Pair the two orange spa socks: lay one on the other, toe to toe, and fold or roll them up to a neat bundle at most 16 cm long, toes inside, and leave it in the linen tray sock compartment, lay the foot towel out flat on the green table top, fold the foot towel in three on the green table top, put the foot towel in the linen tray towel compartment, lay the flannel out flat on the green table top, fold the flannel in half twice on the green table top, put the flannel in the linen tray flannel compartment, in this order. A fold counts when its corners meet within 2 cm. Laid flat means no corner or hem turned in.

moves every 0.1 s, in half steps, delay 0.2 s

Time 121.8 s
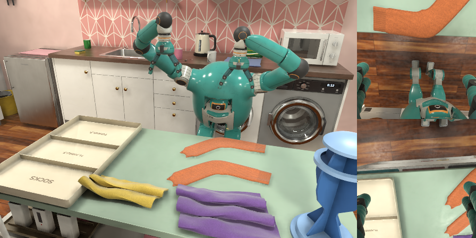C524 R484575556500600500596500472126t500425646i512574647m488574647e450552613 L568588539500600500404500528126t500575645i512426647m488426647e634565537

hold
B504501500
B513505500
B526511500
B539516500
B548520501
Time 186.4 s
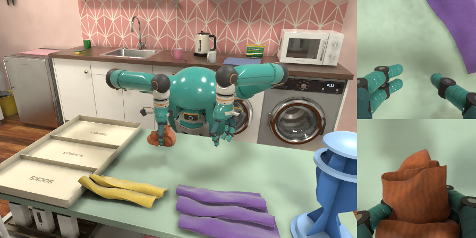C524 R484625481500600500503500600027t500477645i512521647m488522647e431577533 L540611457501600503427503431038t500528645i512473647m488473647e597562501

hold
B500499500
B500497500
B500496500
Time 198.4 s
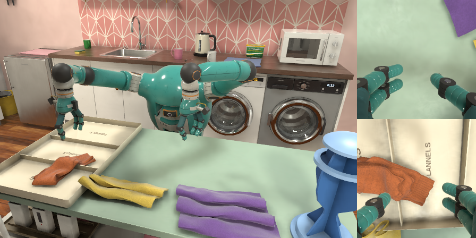C524 R394616480498600500531501595073t500455646i512544647m488545646e389578551 L512611467501600503427503431038t500528645i512473647m488473647e569562512

R508498511502512496500
R505500507501508498500
R505500504501504498500
hold
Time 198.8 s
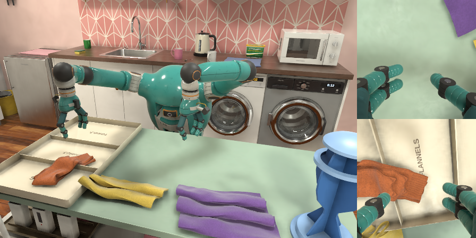C524 R396615483501600501541498591073t500454646i512545647m488545646e387579553 L512611467501600503427503431038t500528645i512473647m488473647e569562512

hold
hold
R499504493496500503500
R499508484493502505500
R500512478488504507500
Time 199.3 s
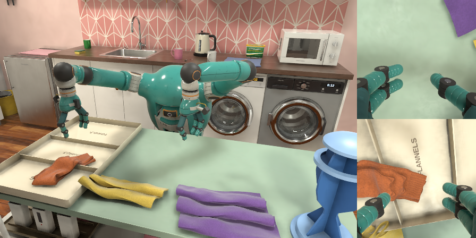C524 R397615483501600502542498591073t500454646i512545647m488545646e387579553 L512611467501600503427503431038t500528645i512473647m488473647e569562512

R502516470482504509500
R500520469479506512500
R498524468475506515500
R499528470473506514500
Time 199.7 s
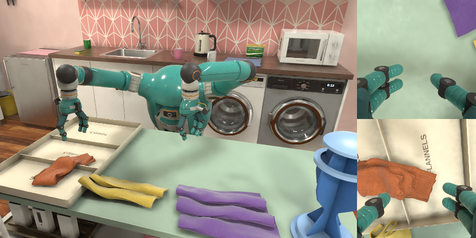C524 R397618478496600493544508590073t500454646i512545647m488545646e386579554 L512611467501600503427503431038t500528645i512473647m488473647e569562512

R501528476473506514500
R501530485473506514500
R500532491475506515500
R501536494476506513500
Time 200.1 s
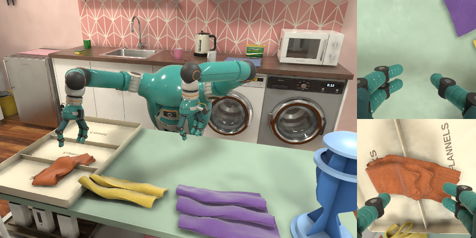C524 R396624472485596475546529584073t500454646i512545647m488545646e382582556 L512611467501600503427503431038t500528645i512473647m488473647e569562512

R500538496480506510500
R498538499486504506500
R498536499
R500526500
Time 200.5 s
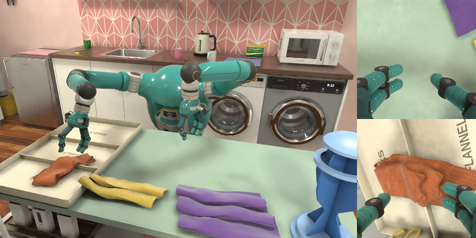C524 R396631470475588459546548575073t500454646i512545647m488545646e377585560 L512611467501600503427503431038t500528645i512473647m488473647e569562512

R501518498
R495508491e504498495
R491500482
R490494480
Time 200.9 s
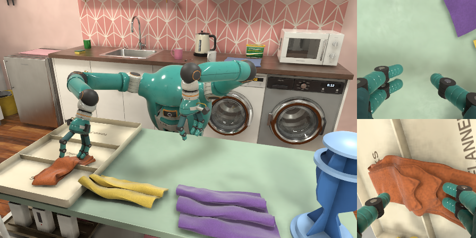C524 R396637469474586457546550573073t500454646i512545647m488545646e376588561 L512611467501600503427503431038t500528645i512473647m488473647e569562512

R489494481
R488492483
R488488483
R491486482
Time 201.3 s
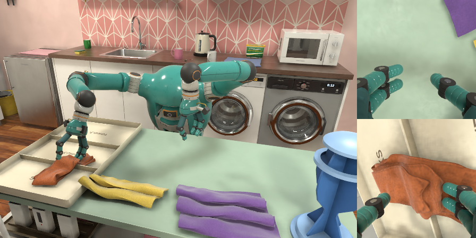C524 R394636465474586457546550573073t500454646i512545647m488545646e378587559 L512611467501600503427503431038t500528645i512473647m488473647e569563512

R492488485
R494492490
hold
hold
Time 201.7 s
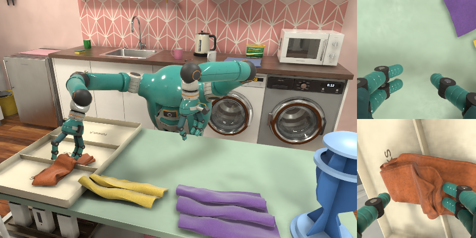C524 R392634462474587457546550573074t500454646i512545647m488545646e380587557 L512611467501600503427503431038t500528645i512473647m488473647e569563512

hold
hold
R496492494
R493484488
R492484485
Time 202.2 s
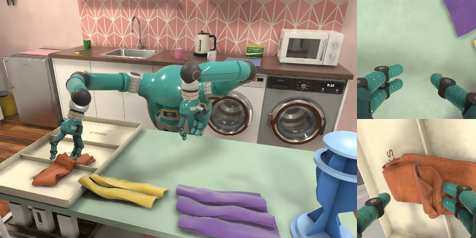C524 R391633461474586457546550573074t500454646i512545647m488545646e380587556 L512611467501600503427503431038t500528645i512473647m488473647e569563512

R491486482
R491488482
R492492480
R491496482
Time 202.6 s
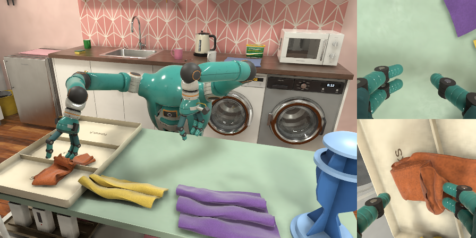C524 R389630458474586457546550573074t500454646i512545647m488545646e383586554 L512611467501600503427503431038t500528645i512473647m488473647e569563512

R490500480
R488500479
R491500482
R496496494500500500500
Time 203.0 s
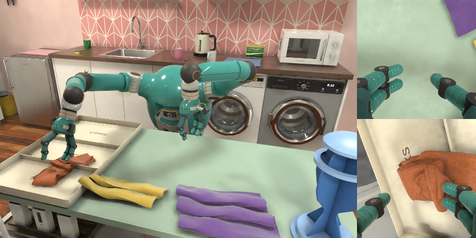C524 R387629453474587457546550573074t500454646i512545647m488545646e386587551 L512611467501600503427503431038t500528645i512473647m488473647e569563512

R502490505
R507480517
R510474525501500498500t500501500m500499500
R515480529507504495500
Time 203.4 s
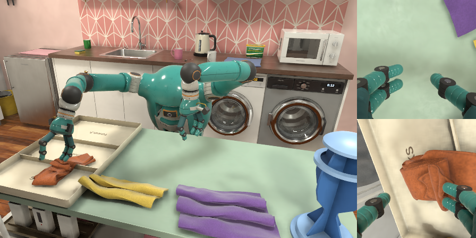C524 R387628453474587457546550574074t500454646i512545647m488545646e387587550 L512611467501600503427503431038t500528645i512473647m488473647e569563512

R519490534514506489500t500504500i500496500m500496500
R521498535520508486500t500505500m500495500
R518500536521510484500t500505500i500492500m500495500
R521502535521510484500t500505500i500495500m500495500
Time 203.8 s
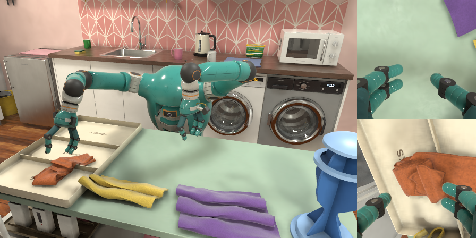C524 R390624460478591464551542575069t500456646i512543647m488542646e386584552 L512611467501600503427503431038t500528645i512473647m488473647e569563512

R524504534521510484500t500508500i500492500m500491500
R525510535521510484500t500505500i500495500m500495500
R524514536520510486500t500508500i500492500m500492500
R522514533518510486500t500505500m500495500
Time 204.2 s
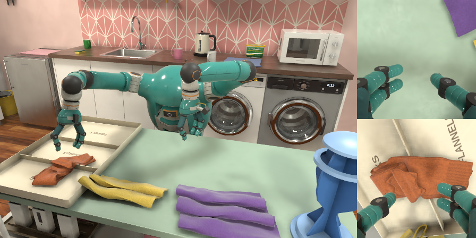C524 R395625468487597480560523576054t500464646i512535647m488535647e388583551 L512611467501600503427503431038t500528645i512473647m488473647e569563512

R522512528518508486500t500505500i500494500m500495500
R518512522514506489500t500506500i500494500m500495500
R514510516510504494500i500494500m500495500
R507506508t500501500i500499500m500499500
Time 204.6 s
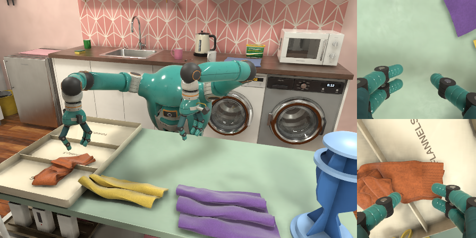C524 R400628475496600494567507574041t500470646i512528647m488529647e388584550 L512611467501600503427503431038t500528645i512473647m488473647e569563512

Rt500506498i500495498m500495499
Rt500502500i500499500m500498500
R500500500t500505499i500496499m500497499
Rt500494501i500506501m500505501
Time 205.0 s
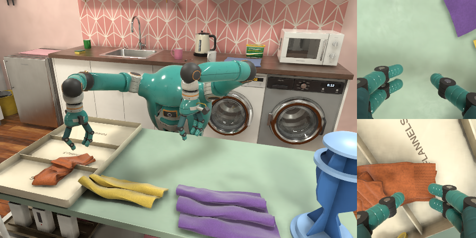C524 R402629476497600497568504573031t500476645i512523646m488524646e388585550 L512611467501600503427503431038t500528645i512473647m488473647e569563512

R496500494500498500500i500506500
R492500485500494500500t500495500i500505500m500504500
R488500474497490501500t500490500i500510500m500509500
R485500468497488501500t500496500i500504500m500503500
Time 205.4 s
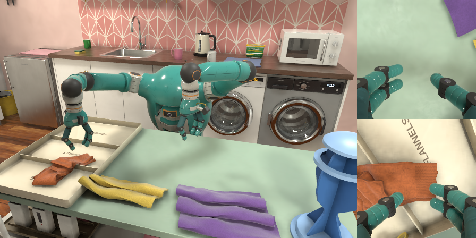C524 R401629476498600497567504574038t500472646i512527647m488527647e388585550 L512611467501600503427503431038t500528645i512473647m488473647e569563512

R484500465496486503500t500490500i500510500m500510500
R482500464496484503500t500496500i500504500m500504500
R483502467496482503500t500489500i500511500m500511500
R485502471496482503500t500497500i500503500m500504500
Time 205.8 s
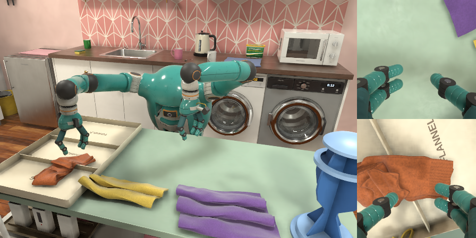C524 R398629469497600495559506580054t500464646i512535647m488535647e394586545 L512611467501600503427503431038t500528645i512473647m488473647e569563512

R489506472496486503500t500490500i500510500m500510500
R492514476496490503500t500484500i500516500m500516500
R494528484499494502500t500478500i500523500m500523500
R494538490t500474500i500526500m500525500
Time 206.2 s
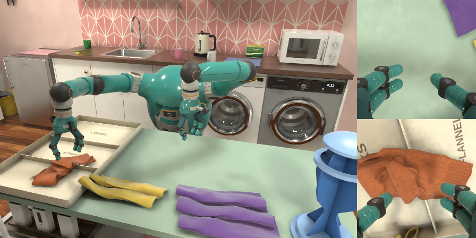C524 R395630462497600493549508587073t500455646i512544647m488544647e403587540 L512611467501600503427503431038t500528645i512473647m488473647e569563512

R496538494t500484500i500515500m500515500
R501532498i500510499m500510499
R502524501t500495499
R501518503t500502499i500497499m500497499
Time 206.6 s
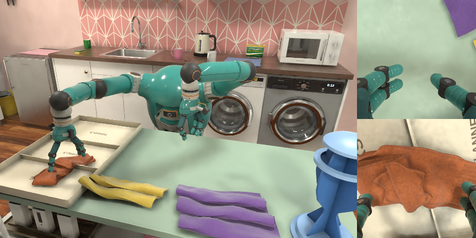C524 R394638460496600493548508587126t500428646i512571647m488571647e407590538 L512611467501600503427503431038t500528645i512473647m488473647e569563512

R501508507i500495500
R505498513i500497500m500497500
R506490516501500498500t500505500i500495500m500495500
R507486517504500497500t500508500i500491500m500491500
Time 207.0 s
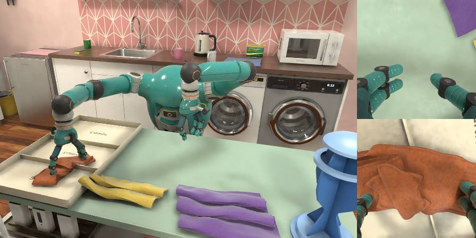C524 R395641461496600493548508587122t500430645i512569647m488569647e402592539 L512611467501600503427503431038t500528645i512473647m488473647e569563512

R508482515504500497500t500511500i500488500m500488500
R507482512504500497500t500509500i500489500m500489500
R506480514506500496500t500507500i500490500m500495500
R508480515509500495500t500505500i500493500m500492500
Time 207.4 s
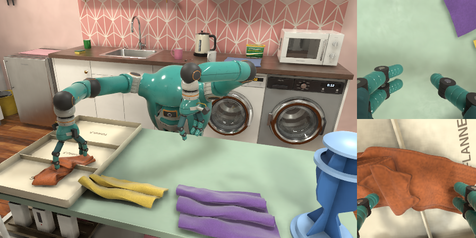C524 R396637465497600494548506587102t500440646i512558647m488558647e398591542 L512611467501600503427503431038t500528645i512473647m488473647e569563512

R508480515506500496500t500506500m500490500
R506482516505500498500t500507500i500492500m500488500
R505484518505500498500t500508500i500489500m500495500
R507486517504500497500t500508500i500488500m500493500
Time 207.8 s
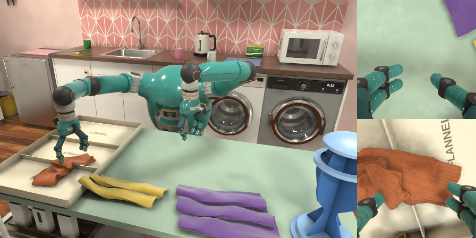C524 R398633468500600499548501588085t500447646i512550647m488548647e398588542 L512611467501600503427503431038t500528645i512473647m488473647e569563512

R507486517504500497500t500508500i500495500
R504486515504500497500t500507500i500495500m500495500
R503492508t500508500i500496500m500495500
Rt500504500m500496500
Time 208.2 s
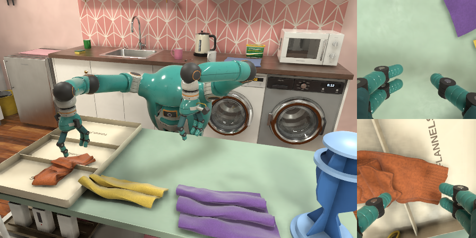C524 R399630472501600502548498588066t500457646i512539647m488540647e396587544 L512611467501600503427503431038t500528645i512473647m488473647e569563512

R502500501t500501500i500499500m500499500
Rt500505499i500495499m500495499
Rt500501500i500499500m500499500
Rt500502500i500499500m500499500
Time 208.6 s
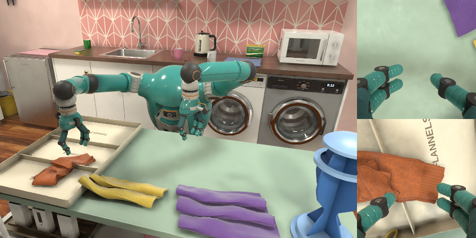C524 R400629473502600503548497588057t500462646i512536647m488537647e396586544 L512611467501600503427503431038t500528645i512473647m488473647e569563512

Rt500490502i500511502m500510502
Rt500469499i500530500m500529500
Rt500449490i500554490m500550491
Rt500452484i500549486m500550486
Rt500465481i500532486m500533486
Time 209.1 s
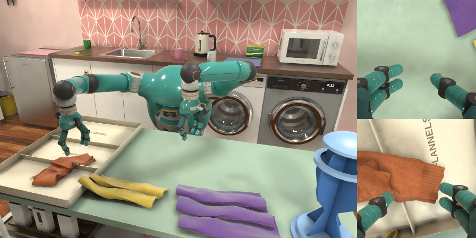C524 R400629473502600503548497588077t500452647i512546648m488546648e395586544 L512611467501600503427503431038t500528645i512473647m488473647e569563512

Rt500482487i500519488m500519488
Rt500491493i500511492m500511492
hold
Rt500498497
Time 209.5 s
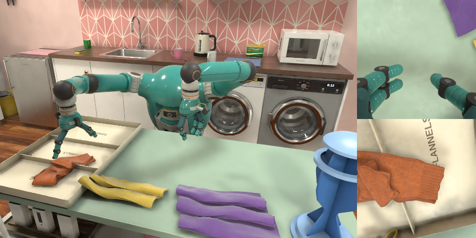C524 R399629473502600503548497588126t500404632i512596634m488596634e396586544 L512611467501600503427503431038t500528645i512473647m488473647e569563512

R499502497
R497506492499500502500
R493514483496500503500
R489520477495500502500
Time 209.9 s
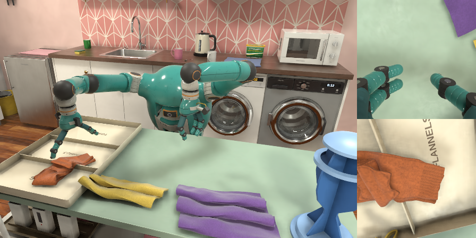C524 R399629473502600503548497588126t500399626i512602629m488603629e396586544 L512611467501600503427503431038t500528645i512473647m488473647e569563512

R485526475494500504500
R488530479494500504500
R494534484494500504500
R495536491
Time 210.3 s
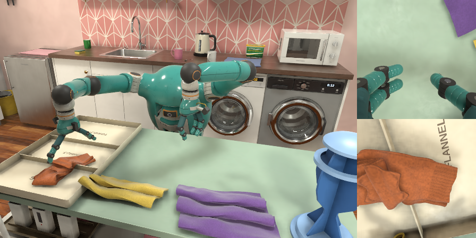C524 R397633468500600499548500588126t500399626i512602629m488603629e399588542 L512611467501600503427503431038t500528645i512473647m488473647e569563512

R498538495
R500540496
R501538498
R501530498
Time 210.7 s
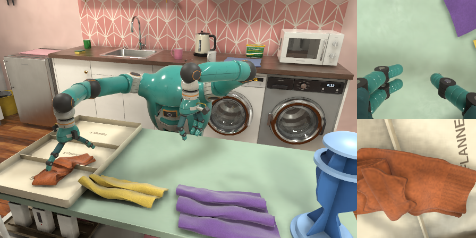C524 R396641466499600497548504588126t500399626i512602629m488603629e398592542 L512611467501600503427503431038t500528645i512473647m488473647e569563512

R503518504
R507504512503500499500
R510496520504500497500
R511496523504500497500
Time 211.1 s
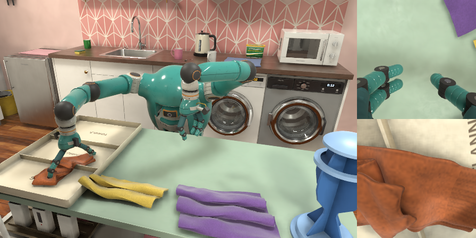C524 R397648466498600497548504588126t500399626i512602629m488603629e396595542 L512611467501600503427503431038t500528645i512473647m488473647e569563512

R511494523505500498500e484488514
R511490523506500496500
R513486524
R513486524504500497500
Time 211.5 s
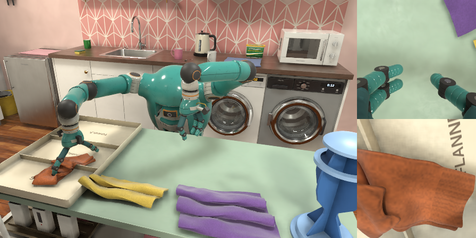C524 R399647470500600500548500588126t500399626i512602629m488603629e392594545 L512611467501600503427503431038t500528645i512473647m488473647e569562512

R511482523506500496500
R513478524506500496500
R510482520504500497500
R504490511
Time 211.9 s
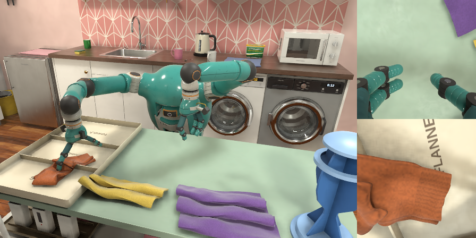C524 R401644476502600503548496588126t500399626i512602629m488603629e389592547 L512611467501600503427503431038t500528645i512473647m488473647e569562512

R499498502503500499500
hold
hold
R506492510
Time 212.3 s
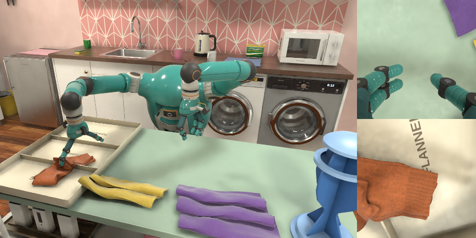C524 R403641478503600505548494587126t500399626i512602629m488603629e388591549 L512611467501600503427503431038t500528645i512473647m488473647e569562512

R511486519503500499500
R511484523504500497500
R511486523
R512490521
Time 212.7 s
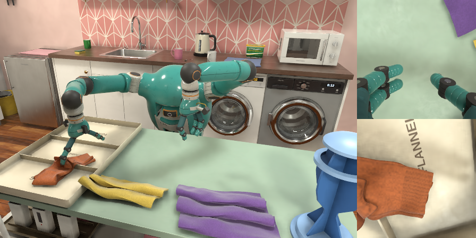C524 R404640480503600506548493587126t500399626i512602629m488603629e387590550 L512611467501600503427503431038t500528645i512473647m488473647e569562512

R511494523
R511498523
R512500521
R514500522
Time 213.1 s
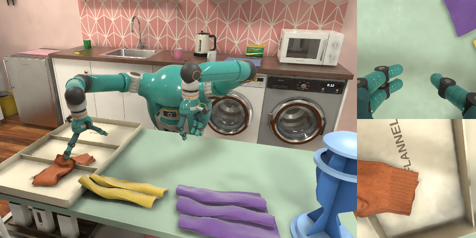C524 R406637485504600507548492587126t500399626i512602629m488603629e384589553 L512611467501600503427503431038t500528645i512473647m488473647e569562512

R512500521
R512498521
R509492518
R504486506
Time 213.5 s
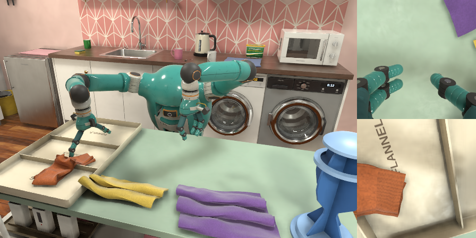C524 R409637490504600507548492587126t500399626i512602629m488603629e380589556 L512611467501600503427503431038t500528645i512473647m488473647e569562512

R500482496
R496474485499502502500
R492468480496502503500
R486470478496502503500
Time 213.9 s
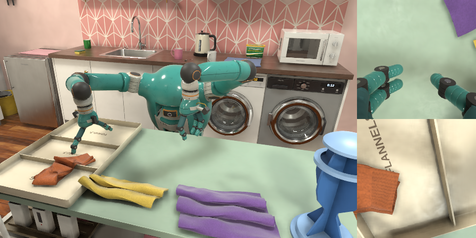C524 R410635492504600507548492587126t500399626i512602629m488603629e380588557 L512611467501600503427503431038t500528645i512473647m488473647e569562512

R483476476495504502500
R480478472495504502500
R477478469496502503500
R476484466496502505500
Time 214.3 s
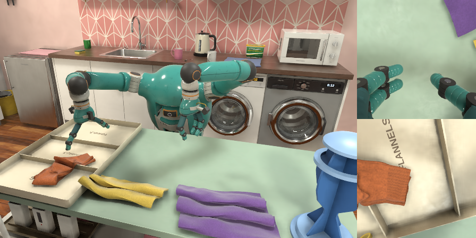C524 R407628487503600504550495586126t500399626i512602629m488603629e383585554 L512611467501600503427503431038t500528645i512473647m488473647e569562512

R477488464496502505500
R481492471496502503500
R487496480497502501500
R495500488
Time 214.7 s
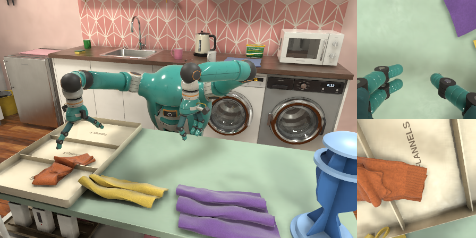C524 R402625480501600501552498586126t500399626i512602629m488603629e388583551 L512611467501600503427503431038t500528645i512473647m488473647e569562512

R497500496
hold
hold
Rt500499500
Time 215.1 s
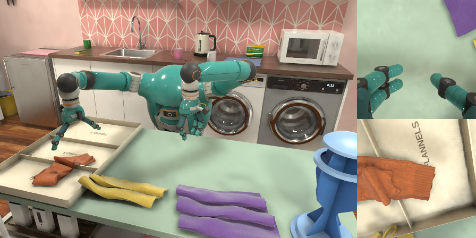C524 R401624477501600500552499585126t500399626i512602629m488603629e390583549 L512611467501600503427503431038t500528645i512473647m488473647e569562512

Rt500502503i500496503m500496503
Rt500511510i500488509m500487509
Rt500519515i500482513m500480514
Rt500522515i500482511m500481512
Rt500517511i500482510m500483510
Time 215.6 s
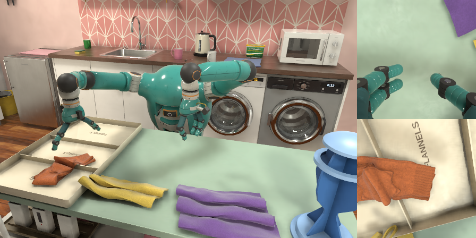C524 R400624477500600500552500585126t500402630i512598632m488598632e390583549 L512611467501600503427503431038t500528645i512473647m488473647e569562512

hold
Rt500504502
Rm500497501
R499500497t500502500i500498500m500498500
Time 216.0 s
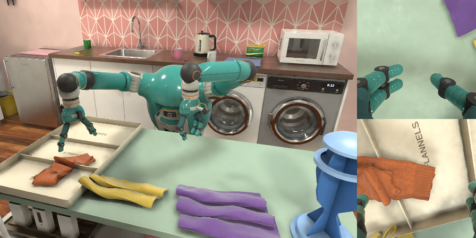C524 R400624477500600500552500585126t500424645i512577645m488577646e390583549 L512611467501600503427503431038t500528645i512473647m488473647e569562512

R496500494496500503500t500505502i500495502m500495502
R493500488491498505500t500502500i500497500m500497500
R486502482485498508500t500503499i500496499m500496499
R483504476481498511500t500506499i500493499m500494499
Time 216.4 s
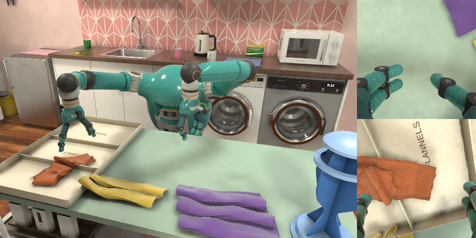C524 R400624476500600499552501585126t500427646i512572647m488573647e390583549 L512611467501600503427503431038t500528645i512473647m488473647e569562512

R482506473479496512500t500510499i500489499m500490499
R482506473476496513500t500510500i500488500m500489500
R482506478474496516500t500508500i500488500m500489500
R485506481474496516500t500506500i500488500m500489500
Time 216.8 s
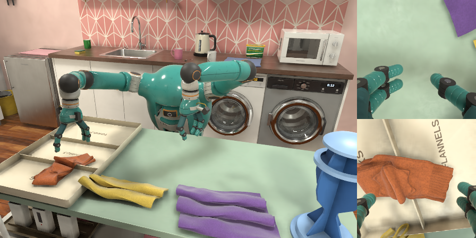C524 R397625471493599486550516585112t500435646i512563647m488564647e387584551 L512611467501600503427503431038t500528645i512473647m488473647e569562512

R489508486473496514500t500506500i500495500m500489500
R492510489473496514500t500506500i500495500m500496500
R495516493475496515500t500507500i500496500m500496500
R497522496479496512500t500502500i500498500m500499500e477506524
